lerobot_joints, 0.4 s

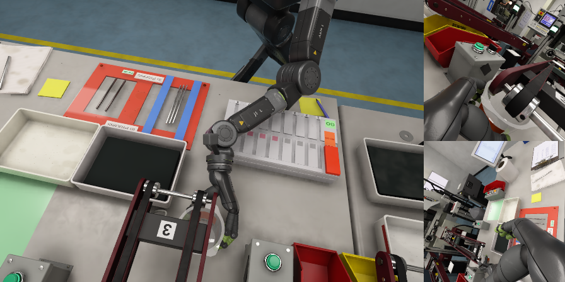R joints 110 19 -60 119 -119 87 -10, 390 98 490, 33 92 -19, 83 -38 -41, 96, tips 15 -12 123, 21 106 124, 4 106 125, -13 107 122, -28 104 102. L joints 44 35 -23 53 -26 -53 150, 667 592 58, 88 25 -41, 27 -96 -1, 76, tips 15 -3 125, 21 -94 125, 4 -94 125, -12 -91 122, -28 -90 109. Torso joints 311. Camera 757 706 641, -35 -43 -83, -82 56 5
{"right_j1.pos": 110.3, "right_j2.pos": 18.8, "right_j3.pos": -60.4, "right_j4.pos": 118.5, "right_j5.pos": -119.5, "right_j6.pos": 86.8, "right_j7.pos": -10.2, "right_grip.pos": 100, "right_thumb_x.pos": 15.0, "right_thumb_y.pos": -12.1, "right_thumb_z.pos": 123.0, "right_index_x.pos": 21.1, "right_index_y.pos": 105.7, "right_index_z.pos": 124.2, "right_middle_x.pos": 4.0, "right_middle_y.pos": 106.3, "right_middle_z.pos": 125.3, "right_ring_x.pos": -12.5, "right_ring_y.pos": 106.7, "right_ring_z.pos": 121.6, "right_little_x.pos": -28.1, "right_little_y.pos": 104.4, "right_little_z.pos": 102.2, "left_j1.pos": 43.9, "left_j2.pos": 34.7, "left_j3.pos": -23.3, "left_j4.pos": 53.4, "left_j5.pos": -25.7, "left_j6.pos": -53.0, "left_j7.pos": 150.1, "left_grip.pos": 79, "left_thumb_x.pos": 14.8, "left_thumb_y.pos": -3.3, "left_thumb_z.pos": 124.5, "left_index_x.pos": 21.1, "left_index_y.pos": -94.2, "left_index_z.pos": 125.1, "left_middle_x.pos": 4.0, "left_middle_y.pos": -93.6, "left_middle_z.pos": 125.5, "left_ring_x.pos": -12.0, "left_ring_y.pos": -90.5, "left_ring_z.pos": 121.8, "left_little_x.pos": -27.5, "left_little_y.pos": -90.2, "left_little_z.pos": 108.9, "t1.pos": 310.5}

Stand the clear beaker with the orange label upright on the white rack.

{"right_j1.pos": 110.1, "right_j2.pos": 18.8, "right_j3.pos": -60.5, "right_j4.pos": 118.6, "right_j5.pos": -119.6, "right_j6.pos": 86.7, "right_j7.pos": -10.2, "right_grip.pos": 100, "right_thumb_x.pos": 14.9, "right_thumb_y.pos": -12.0, "right_thumb_z.pos": 123.1, "right_index_x.pos": 21.1, "right_index_y.pos": 105.6, "right_index_z.pos": 124.3, "right_middle_x.pos": 3.9, "right_middle_y.pos": 106.3, "right_middle_z.pos": 125.3, "right_ring_x.pos": -12.6, "right_ring_y.pos": 106.7, "right_ring_z.pos": 121.6, "right_little_x.pos": -28.2, "right_little_y.pos": 104.3, "right_little_z.pos": 102.2, "left_j1.pos": 39.7, "left_j2.pos": 36.5, "left_j3.pos": -22.0, "left_j4.pos": 60.6, "left_j5.pos": -24.3, "left_j6.pos": -56.3, "left_j7.pos": 149.2, "left_grip.pos": 63, "left_thumb_x.pos": 16.7, "left_thumb_y.pos": -13.3, "left_thumb_z.pos": 125.5, "left_index_x.pos": 20.9, "left_index_y.pos": -84.7, "left_index_z.pos": 126.0, "left_middle_x.pos": 4.0, "left_middle_y.pos": -92.6, "left_middle_z.pos": 125.5, "left_ring_x.pos": -12.0, "left_ring_y.pos": -88.5, "left_ring_z.pos": 121.8, "left_little_x.pos": -27.5, "left_little_y.pos": -90.1, "left_little_z.pos": 109.2, "t1.pos": 311.3}
